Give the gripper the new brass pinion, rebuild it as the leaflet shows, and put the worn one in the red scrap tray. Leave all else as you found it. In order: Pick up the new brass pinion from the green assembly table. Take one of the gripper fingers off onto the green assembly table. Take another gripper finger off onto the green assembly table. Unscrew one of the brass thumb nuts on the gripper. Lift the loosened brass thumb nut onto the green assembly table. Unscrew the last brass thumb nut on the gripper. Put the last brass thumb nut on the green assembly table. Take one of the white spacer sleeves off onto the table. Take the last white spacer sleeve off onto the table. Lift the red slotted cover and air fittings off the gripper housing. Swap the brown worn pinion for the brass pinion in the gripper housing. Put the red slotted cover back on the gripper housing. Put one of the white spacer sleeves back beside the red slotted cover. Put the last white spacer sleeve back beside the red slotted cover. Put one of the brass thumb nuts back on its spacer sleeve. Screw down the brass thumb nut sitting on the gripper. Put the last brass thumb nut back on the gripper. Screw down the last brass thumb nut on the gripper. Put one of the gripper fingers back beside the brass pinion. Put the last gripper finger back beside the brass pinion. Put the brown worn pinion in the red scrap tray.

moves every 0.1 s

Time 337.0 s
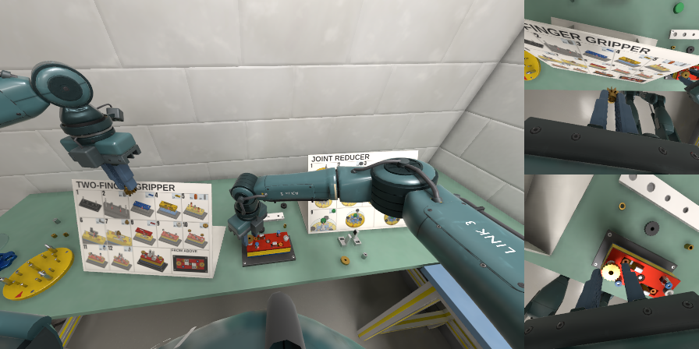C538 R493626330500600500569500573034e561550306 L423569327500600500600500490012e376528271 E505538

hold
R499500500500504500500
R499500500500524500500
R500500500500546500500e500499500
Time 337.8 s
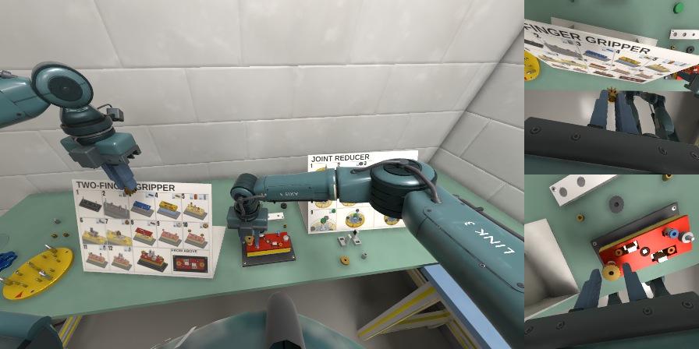C538 R493627330500600500598500482034e561551306 L423569327500600500600500490012e376528271 E505538

R500500500500562500500
R500500500500561500500e500499500
R500500500500561500500
R500500500500561501500
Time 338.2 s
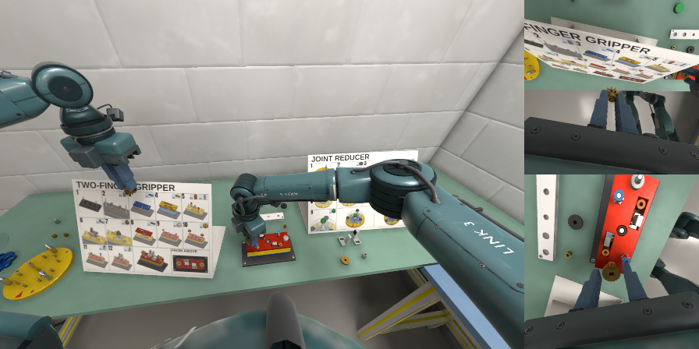C538 R493626330500600500548500412034e561551306 L423569327500600500600500490012e376528271 E505538

R500500500500561501500
R500500500500561500500
R500500500499561500500
R499500499500562500500
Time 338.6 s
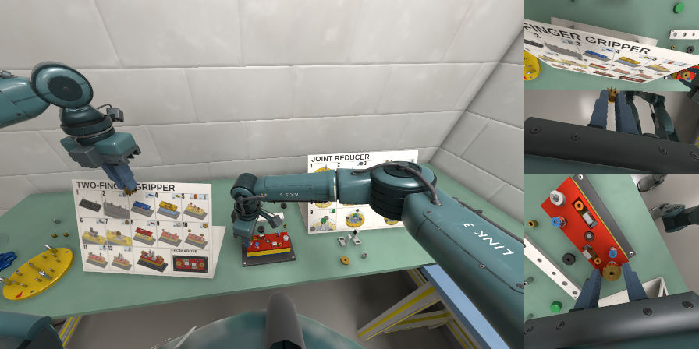C538 R493626330500600500463500407034e562552306 L423569327500600500600500491012e376528271 E505538

R500500500500562500500
R500500500500561500500
R500500500500562500500e500499500
R500500500500561500500
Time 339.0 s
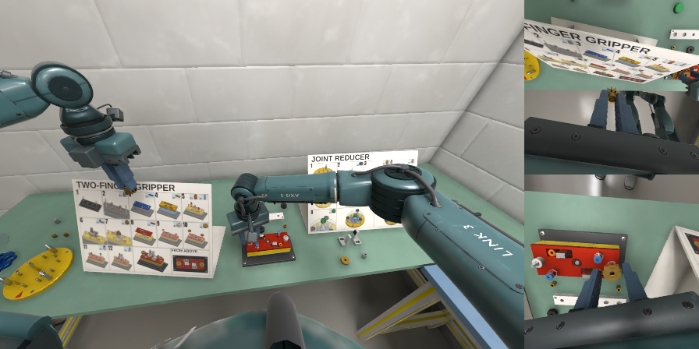C538 R493626330500600500408500460034e562553306 L423569327500600500600500490012e376528271 E505538

R500500500500561500500
R500501500499561500500
R500500500499562500500
R500500500500561500500
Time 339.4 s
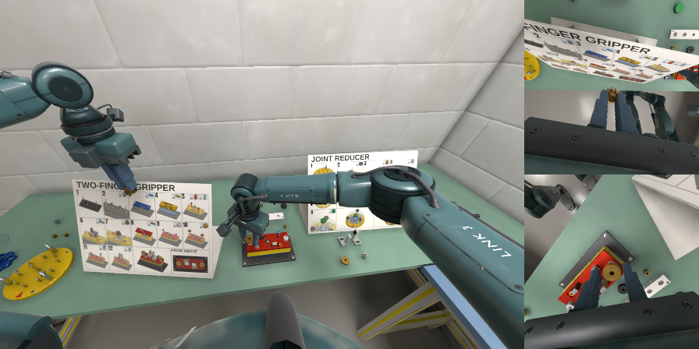C538 R493627330500600500417500555034e562554306 L423569327500600500600500490012e376528271 E505538

R500500500500561500500
R500500500500557500466
R500500500500537500500
R500500500500514500500
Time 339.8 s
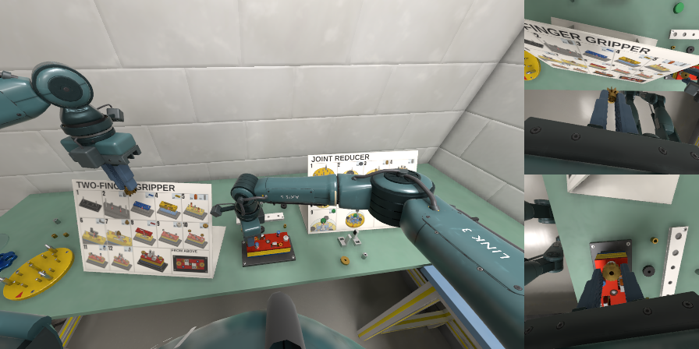C538 R493627330499600500473499596028e562555305 L423569327500600500600500490012e376528271 E505538

hold
R500500500500496500500
R500500500500475500500
R500500500500453500500
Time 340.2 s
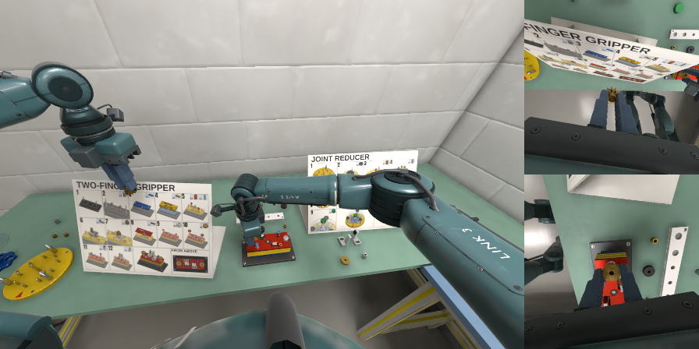C538 R493627330499600500465499594026e562555305 L423569327500600500600500490012e376528271 E505538

R500500500500441500500
R500500500500439500500
R500500500500439500500
R500500500501439500500
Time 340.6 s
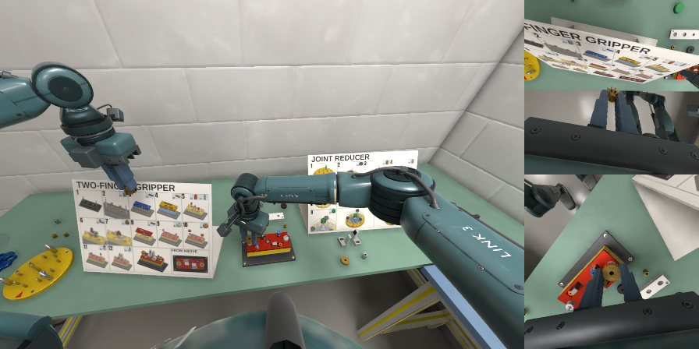C538 R493627330499600500406500535026e562554306 L423569327500600500600500490012e376528271 E505538

R500500500501439500500
R500500500500438500500
R501500500500439500500
R501500500500439500500
